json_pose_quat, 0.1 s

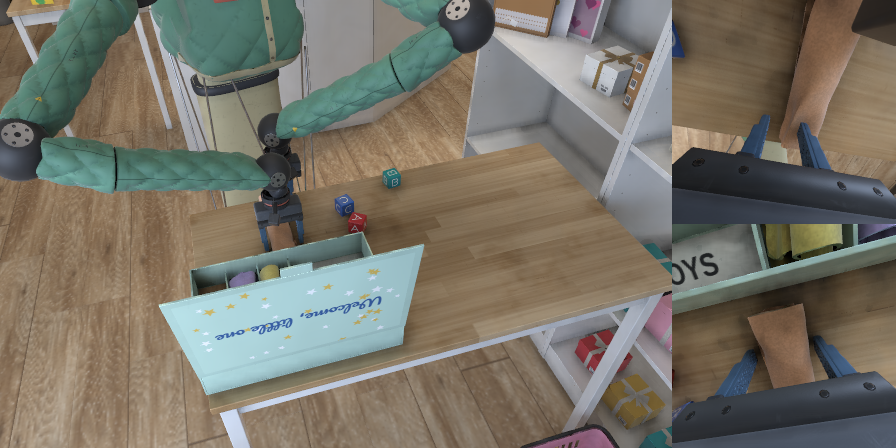R 558 -100 18, 10 -2 -99, -16 -99 0, 78. L 415 -52 41, -1 -5 -100, -15 -99 5, 40. Base. Camera 1492 -335 962, -67 28 -68, 42 91 -4
{"right": {"position": [0.558, -0.100, 0.018], "rotation": [0.004, 0.996, -0.080, 0.050], "gripper": 0.078}, "left": {"position": [0.415, -0.052, 0.041], "rotation": [0.025, 0.997, -0.076, -0.003], "gripper": 0.040}, "base": [0.000, 0.000, 0.000]}

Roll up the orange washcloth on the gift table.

{"left": {"position": [0.415, -0.053, 0.052], "rotation": [0.024, 0.997, -0.076, 0.003], "gripper": 0.053}}
